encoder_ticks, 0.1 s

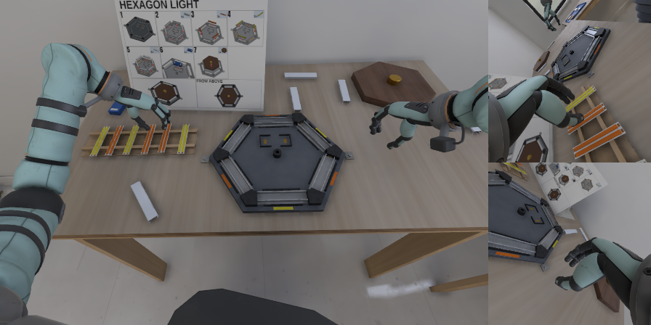R joints 62 71 -48 110 91 -64 35, 533 -200 116, 5 4 -100, 80 60 6, 32, tips 12 17 104, 17 62 105, 3 62 105. L joints 37 45 9 87 125 -127 -10, 506 341 82, 1 -5 -100, -32 95 -6, 30, tips 13 -18 104, 18 -61 105, 4 -62 105. Torso joints 228. Base. Head 12 46. Camera 145 17 493, 57 14 -81, 21 -98 -3
2752,2857,1497,3305,3089,1320,2441,32,12,17,104,17,62,105,3,62,105,2467,2556,2150,3035,3470,602,1934,30,13,-18,104,18,-61,105,4,-62,105,228,0,0,2048,2185,2571

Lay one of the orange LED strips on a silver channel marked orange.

2718,2912,1523,3308,3167,1346,2332,32,12,17,104,17,62,105,3,61,105,2497,2537,2138,2961,3459,580,1860,27,13,-19,104,18,-60,105,4,-60,105,228,0,0,2048,2184,2571
